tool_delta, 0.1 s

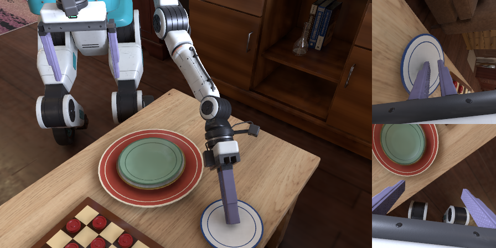R -236 437 697, 0 100 0, -99 0 -11, 128. L 109 653 436, 13 57 -81, 9 -82 -57, 18. Camera 1115, 0 65 76, 100 -1 0

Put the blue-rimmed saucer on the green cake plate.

R500500500 L502495496500500500501
